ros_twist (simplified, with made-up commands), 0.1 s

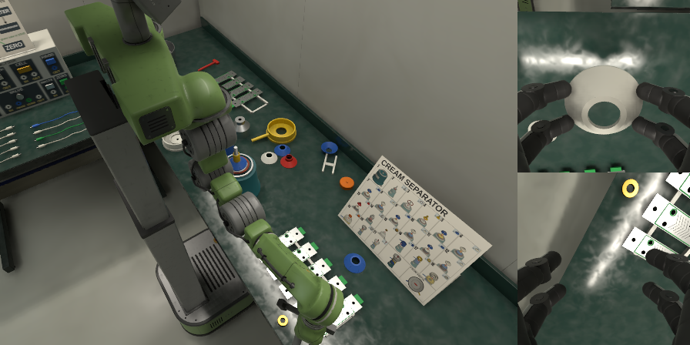R 81 -642 984, 0 0 -100, 86 51 0, 79, tips 19 -47 147, 18 48 147, -18 48 147, -18 -48 147. L 158 680 945, 0 0 -100, 3 100 0, 56, tips 18 36 137, 18 -36 137, -18 -36 137, -18 36 137. Base. Camera -136 -773 1919, 34 54 -77, 83 -55 -2

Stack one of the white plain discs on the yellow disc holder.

right_twist: {linear: {x: 0.002, y: 0.000, z: 0.098}, angular: {x: 0.00, y: 0.00, z: 0.00}}
right_gripper: {position: 0.079}
right_thumb: {thumb_x: 0.000, thumb_y: 0.000, thumb_z: 0.000}
right_index: {index_x: 0.000, index_y: 0.000, index_z: 0.000}
right_middle: {middle_x: 0.000, middle_y: 0.000, middle_z: 0.000}
right_ring: {ring_x: 0.000, ring_y: 0.000, ring_z: 0.000}
left_twist: {linear: {x: -0.006, y: -0.005, z: 0.087}, angular: {x: 0.00, y: 0.00, z: 0.00}}
left_gripper: {position: 0.042}
left_thumb: {thumb_x: 0.000, thumb_y: 0.000, thumb_z: 0.000}
left_index: {index_x: 0.000, index_y: 0.000, index_z: 0.000}
left_middle: {middle_x: 0.000, middle_y: 0.000, middle_z: 0.000}
left_ring: {ring_x: 0.000, ring_y: 0.000, ring_z: 0.000}
cmd_vel: {linear: {x: 0.000, y: 0.000}, angular: {z: 0.00}}
